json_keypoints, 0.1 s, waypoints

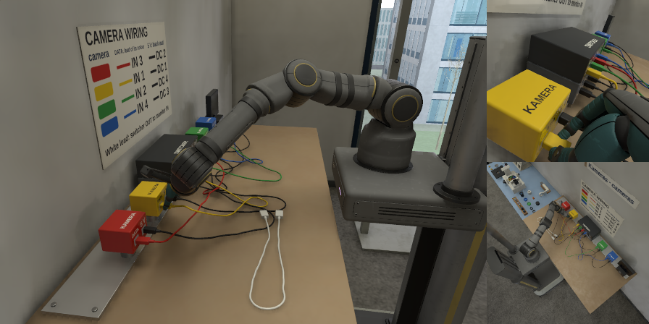R 595 190 69, 48 -2 -88, 2 -100 4, 3, tips 12 29 104, 13 51 106, 6 38 52. Base. Camera 312 860 495, 13 -90 -41, -99 -14 1
{"arm": {"points": [538.2, 192.5, 174.5, 595.1, 201.5, 68.6, 595.6, 178.1, 69.5], "thumb": [12.4, 28.5, 103.8], "index": [13.1, 50.6, 105.8], "middle": [5.8, 38.4, 52.2]}, "base": [0.0, 0.0, 0.000]}

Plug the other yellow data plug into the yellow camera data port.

{"arm": {"points": [537.4, 188.8, 175.0, 593.9, 197.9, 69.0, 595.2, 178.0, 69.9], "thumb": [19.3, 52.4, 93.2], "index": [18.4, 23.0, 92.0], "middle": [5.7, 37.5, 53.1]}, "base": [-0.3, 0.9, 0.000]}
